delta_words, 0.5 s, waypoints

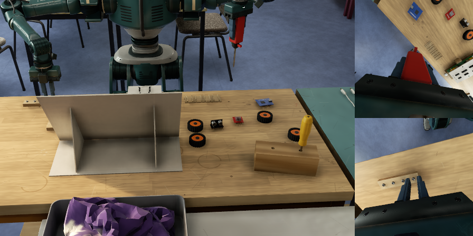R -514 804 1437, 0 100 1, 100 0 6, 18. L 232 580 1540, 0 100 0, -79 0 -61, 42. Base. Camera 844, 0 54 84, 100 0 0

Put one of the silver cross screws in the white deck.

R left 1 down 14 near 4 tipnear 1 L up 1 close 10 B500500500
